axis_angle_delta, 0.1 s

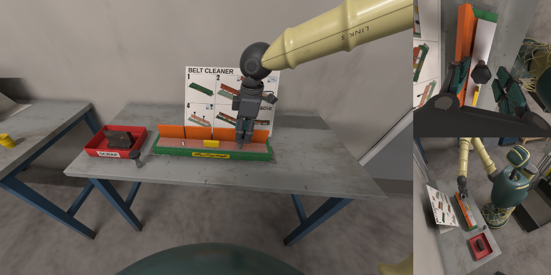R 533 -177 941, 0 0 -100, -96 26 0, 57. Camera 133 -9 1286, 74 -7 -66, -10 -99 0

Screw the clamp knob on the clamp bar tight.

position: 0.1 -0.1 0.0; rotation: 0.00 0.00 1.00 26.5
